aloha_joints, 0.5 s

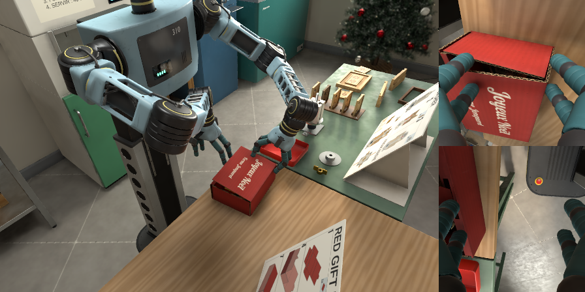R joints 80 6 -118 123 -121 76 122, 234 15 905, 11 1 -99, -99 -3 -11, 105, tips 19 -60 131, 19 60 131, -19 60 131, -19 -60 131. L joints 48 30 -65 86 -101 92 53, 405 93 902, -36 -22 -91, 93 3 -37, 75, tips 18 46 131, 19 -46 131, -19 -46 131, -19 46 131. Torso joints 801. Base. Camera 718 -563 1578, -47 60 -65, 82 57 -6
[0.835, 0.531, -1.140, 1.505, -1.764, 1.608, 0.923, 0.68, 0.018, 0.046, 0.131, 0.019, -0.046, 0.131, -0.019, -0.046, 0.131, -0.019, 0.046, 0.131, 1.399, 0.108, -2.054, 2.140, -2.108, 1.318, 2.138, 0.94, 0.019, -0.060, 0.131, 0.019, 0.060, 0.131, -0.019, 0.060, 0.131, -0.019, -0.060, 0.131, 0.801, 0.000, 0.000, 0.000]

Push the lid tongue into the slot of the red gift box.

[0.824, 0.552, -1.143, 1.549, -1.790, 1.581, 0.936, 0.68, 0.018, 0.046, 0.131, 0.019, -0.046, 0.132, -0.019, -0.045, 0.131, -0.019, 0.044, 0.131, 1.396, 0.110, -2.056, 2.131, -2.109, 1.311, 2.128, 0.94, 0.019, -0.062, 0.131, 0.019, 0.060, 0.131, -0.019, 0.060, 0.131, -0.019, -0.060, 0.131, 0.801, 0.000, 0.000, 0.000]
